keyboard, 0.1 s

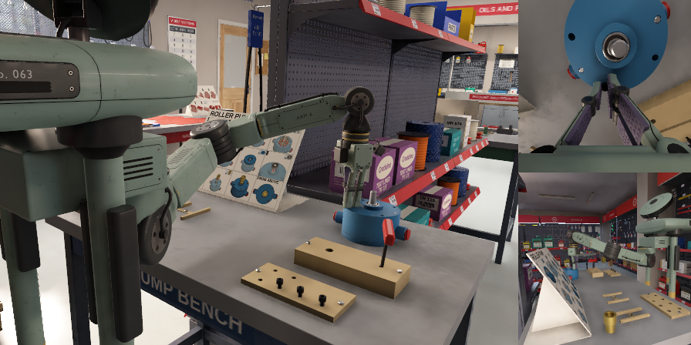R 239 301 972, 0 100 0, 34 0 -94, 9. Base. Camera 399, 1 24 97, 100 -3 0

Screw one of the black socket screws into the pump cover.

> x8
